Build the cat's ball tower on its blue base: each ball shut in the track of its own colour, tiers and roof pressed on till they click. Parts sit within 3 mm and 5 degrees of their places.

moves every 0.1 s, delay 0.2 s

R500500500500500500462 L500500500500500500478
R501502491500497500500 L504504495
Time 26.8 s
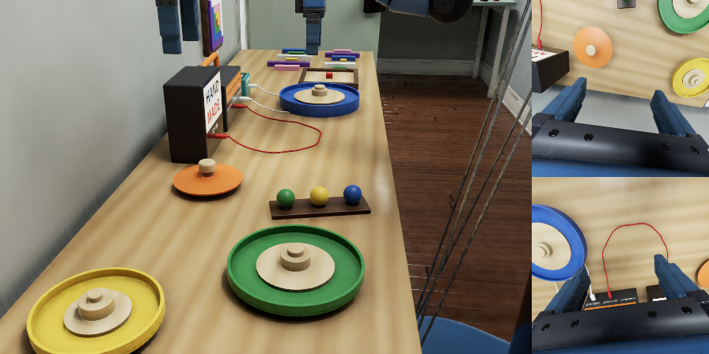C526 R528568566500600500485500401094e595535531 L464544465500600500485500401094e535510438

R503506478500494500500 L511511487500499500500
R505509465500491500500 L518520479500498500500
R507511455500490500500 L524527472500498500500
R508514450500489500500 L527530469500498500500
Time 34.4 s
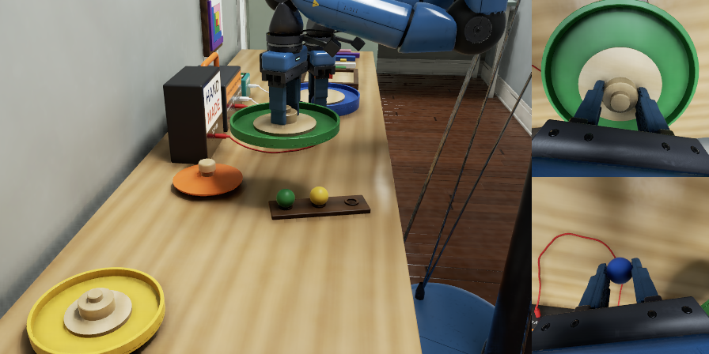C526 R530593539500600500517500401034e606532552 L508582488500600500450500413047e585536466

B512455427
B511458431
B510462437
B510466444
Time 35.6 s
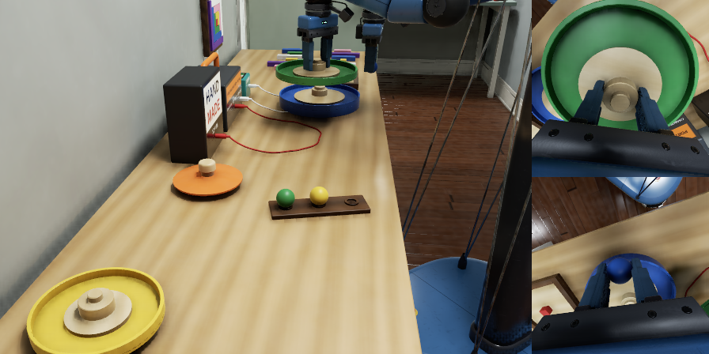C526 R573593613500600500472500404034e650532593 L531582576500600500417500444047e592536526

hold
hold
hold
R500503500e500504500 L500503500e500504500
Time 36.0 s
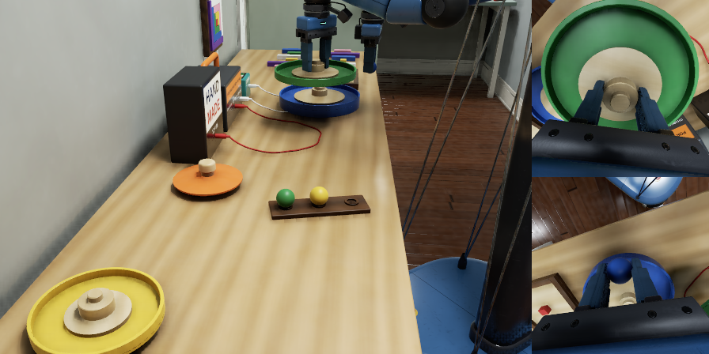C526 R573593613500600500472500404034e650532593 L530582576500600500417500444047e592536526

R500511499e500512500 L500511499e500512500
R500519499e500519500 L500518499e500519500
R500522500e500521500 L500521500e500521500
R500521500e500520500 L500520500e500520500
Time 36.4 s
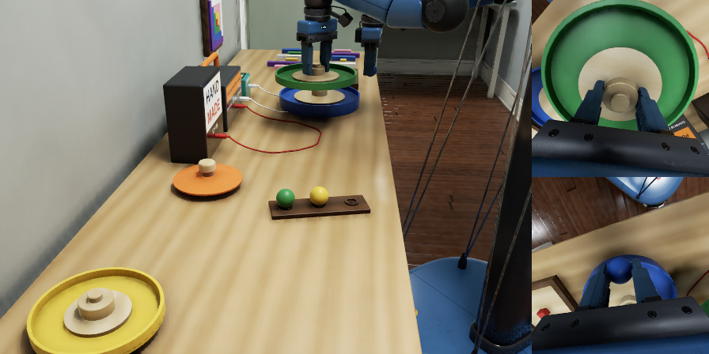C526 R573597613500600500472500404034e650534593 L531586576500600500417500444047e592539526

R500517500e500520500 L500516500e500520500
R500509500e500512500 L501508500e500512500
hold
hold
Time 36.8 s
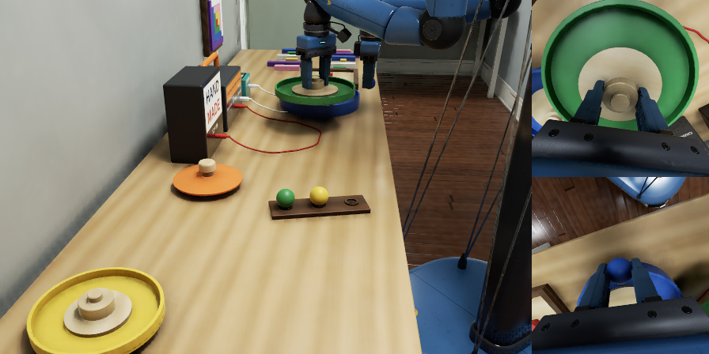C526 R573606613500600500472500404034e650543593 L531595576500600500417500444047e592548526

hold
hold
R489497505
R478496509500501500500
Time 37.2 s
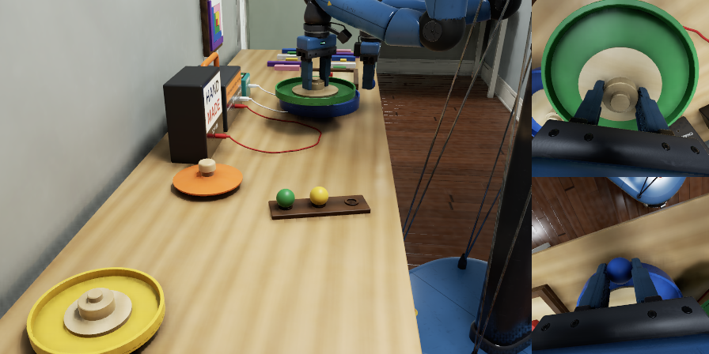C526 R573605613500600500472500404034e650544593 L531594576500600500417500444047e592548526

R475498509
R478500507
R488500504
hold
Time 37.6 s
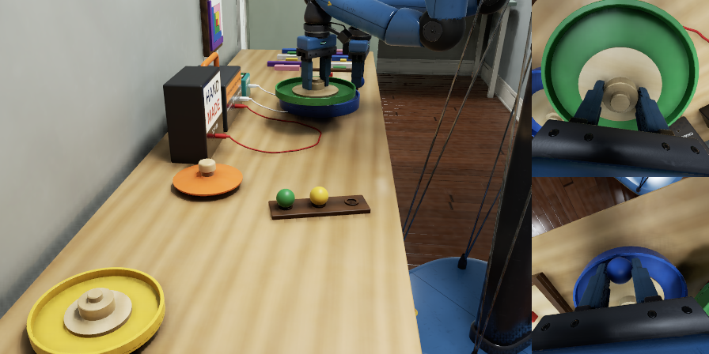C526 R564605616500600500472500404034e642540595 L531595576500600500417500444047e592548526

R501500500
hold
R500501500
R499510500
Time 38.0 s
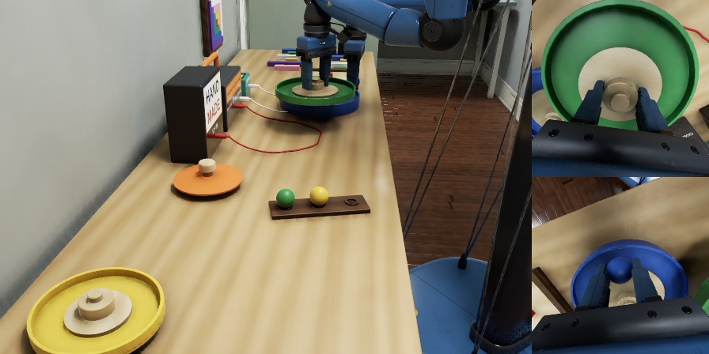C526 R562605617500600500472500404034e639539596 L531594576500600500417500444047e592548526

R499520500
R499520500
R500514500500500500514
R501507500
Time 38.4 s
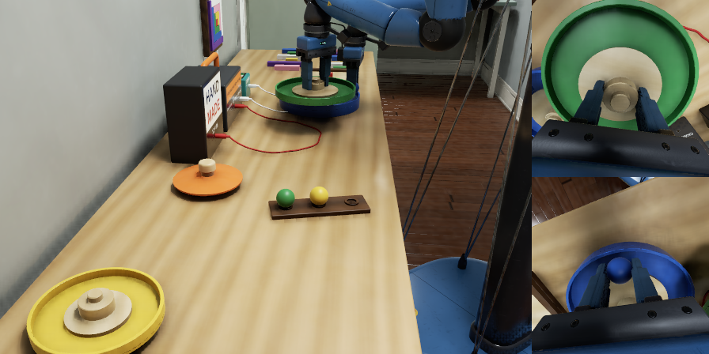C526 R562611617500600500472500404034e638538596 L531595576500600500417500444047e592548526

hold
hold
hold
R500500500
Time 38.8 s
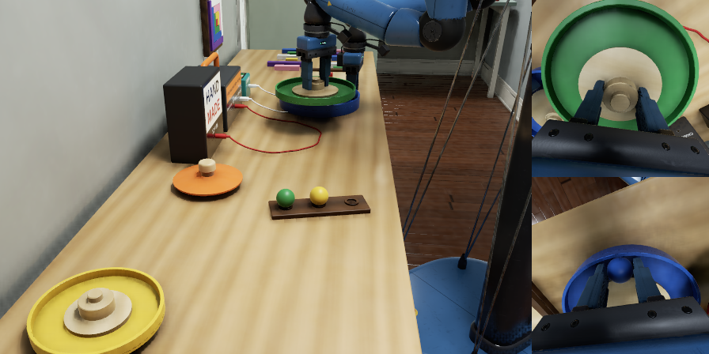C526 R562614617500600500472500404045e637538597 L531594576500600500417500444047e592548526

R500498500
R500485500
R502472502500501501508 L500499502
R515467510500502500500 L502499513500501500500
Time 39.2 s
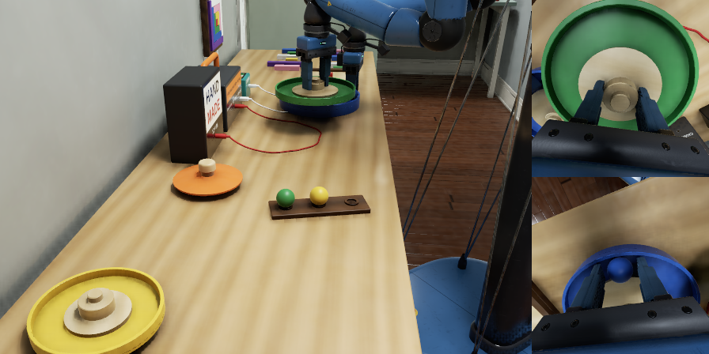C526 R562612617500600500472500404048e637538597 L531595576500600500417500444047e592548526

R531469520500504500500 L504500527500502500500
R539474527500506500500 L507500541500503500500
R541480530500506499500 L509500550500503500500
R535486526500506499500 L509501554501503500500
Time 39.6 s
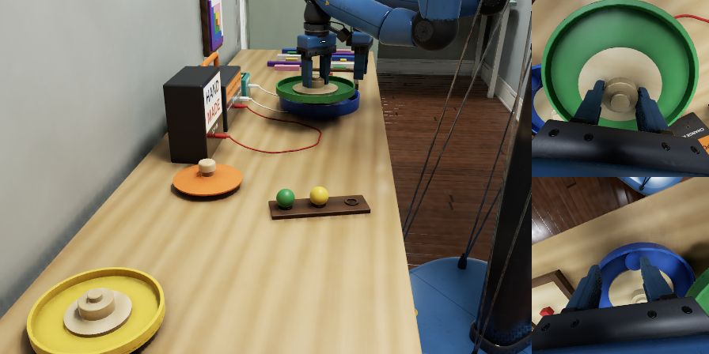C526 R570599623499600501467500406056e645541597 L532595584500600500416500445047e589549528

R527491518500506499500 L508502554501503500500
R515496509 L508503553501503500500
R505499503 L509504552501503500500
L508505542
